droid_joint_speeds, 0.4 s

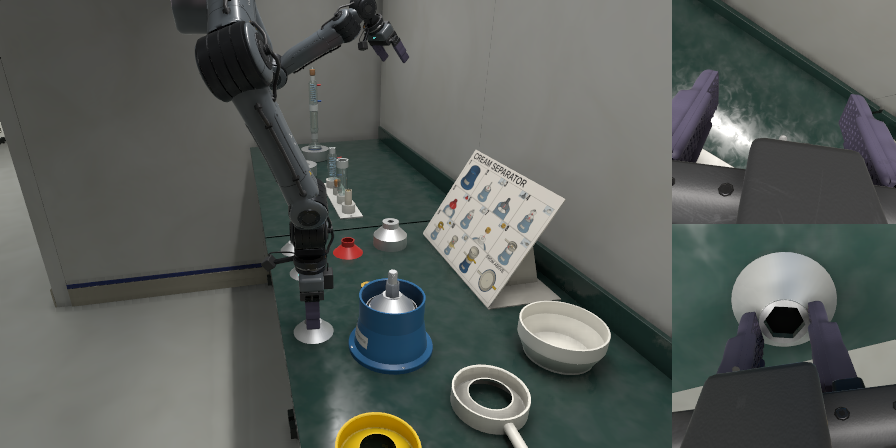R joints -9 62 -58 84 -21 -22 91, 141 -447 39, 0 0 -100, -14 -99 0, 36. L joints 17 22 -13 116 24 -94 14, 574 334 501, 61 25 -75, 40 -92 2, 94. Torso joints 767. Base. Camera 18 -1290 642, 19 89 -41, 98 -21 -2

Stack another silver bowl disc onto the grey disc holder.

[-0.01, 0.03, 0.01, 0.05, 0.00, -0.01, 0.02, 0.64, 0.00, 0.00, 0.00, 0.00, 0.00, 0.00, 0.00, 0.00, 0.000, 0.000, 0.000, 0.000]
